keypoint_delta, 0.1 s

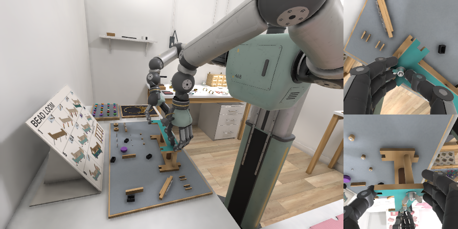R -37 348 780, 21 82 -54, 93 -1 36, 75, tips 0 -49 145, 23 43 147, 0 44 147, -23 46 146. L 46 330 539, 0 100 0, -77 0 64, 13, tips 0 16 145, 23 -14 147, 0 -14 146, -23 -14 146. Camera 456, 3 37 93, 100 -9 0

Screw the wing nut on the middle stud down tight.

R500501500504499501495500499t500502500i500500500m500499500r500497500 L500498500501500494499500507t500499500i500500500m500501500r500500500
